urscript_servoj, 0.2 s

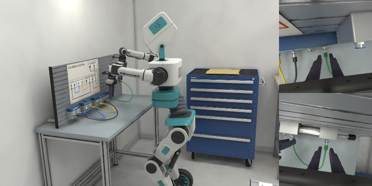R joints 103 49 -83 90 -88 100 -135, 530 -287 198, 17 -1 -99, -8 -100 0, 28. L joints 98 -4 -99 62 -83 74 -118, 545 -99 82, 16 -15 -98, -6 -99 14, 28. Torso joints 289. Base. Camera -382 1988 621, 30 -93 -22, -95 -30 -4
servoj([1.7979, 0.8601, -1.4520, 1.5717, -1.5433, 1.7396, -2.3488]) # right
rq_move(200) # right
servoj([1.7138, -0.0658, -1.7301, 1.0769, -1.4521, 1.2868, -2.0526]) # left
rq_move(200) # left
set_torso([0.289])
set_base([0.000, 0.000, 0.0000])

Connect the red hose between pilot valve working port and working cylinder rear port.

servoj([1.8223, 0.8792, -1.4418, 1.6213, -1.5228, 1.7725, -2.2724]) # right
servoj([1.7741, -0.0116, -1.7492, 1.1830, -1.4028, 1.3142, -1.8872]) # left
set_base([0.000, 0.000, 0.0001])
